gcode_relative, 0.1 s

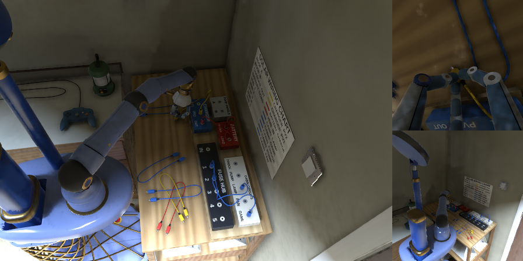R 459 422 809, -23 -16 -96, 79 54 -28, 5, tips 0 -7 140, 12 3 142, -12 3 143. Base. Camera 350 -536 2098, 12 55 -83, 99 -15 4

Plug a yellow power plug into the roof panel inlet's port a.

G91 G1 X-0.2 Y-0.2 Z8.6 A0.0 B0.0 C0.0 S0.0
M100 (index) -0.5 1.2 -0.6
M100 (middle) 0.2 1.1 -0.6
